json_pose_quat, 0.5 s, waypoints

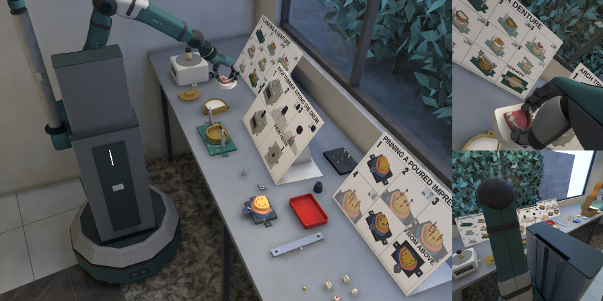R -40 -543 964, 4 -5 -100, -28 -96 3, 38, tips 15 20 124, 21 68 124, 4 79 126. Base. Camera -1531 35 1940, 70 -28 -66, -36 -93 0
{"arm": {"position": [-0.040, -0.543, 0.964], "rotation": [0.020, 0.990, -0.139, 0.023], "gripper": 0.038, "thumb": [0.015, 0.020, 0.124], "index": [0.021, 0.068, 0.124], "middle": [0.004, 0.079, 0.126]}, "base": [0.000, 0.000, 0.000]}

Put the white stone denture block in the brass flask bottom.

{"arm": {"position": [-0.075, -0.529, 0.965], "rotation": [0.019, 0.985, -0.169, 0.020], "gripper": 0.023, "thumb": [0.015, 0.034, 0.121], "index": [0.021, 0.070, 0.125], "middle": [0.005, 0.065, 0.122]}}
